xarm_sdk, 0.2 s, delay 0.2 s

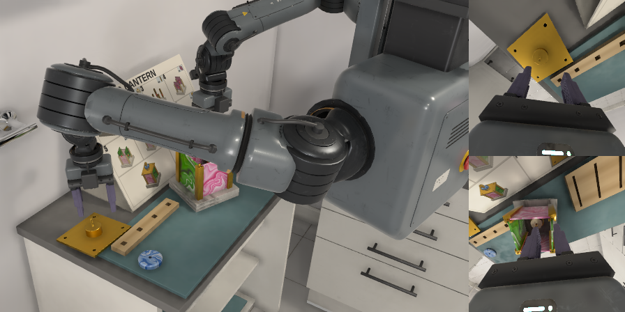R 520 -27 169, 1 0 -100, -1 -100 0, 28. L 525 317 98, -8 -2 -100, -52 -85 7, 60. Camera -308 769 824, 58 -62 -53, -71 -70 6
right.set_servo_cartesian([520.4, -27.5, 169.2, -179.9, -0.4, -0.7])
right.set_gripper_position(252)
left.set_servo_cartesian([525.3, 316.6, 97.7, 176.2, 3.4, -31.9])
left.set_gripper_position(546)

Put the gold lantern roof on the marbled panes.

right.set_servo_cartesian([536.1, -129.8, 171.8, -180.0, 0.1, 8.8])
right.set_gripper_position(397)
left.set_servo_cartesian([546.6, 322.1, 81.5, 176.0, 4.5, -23.9])
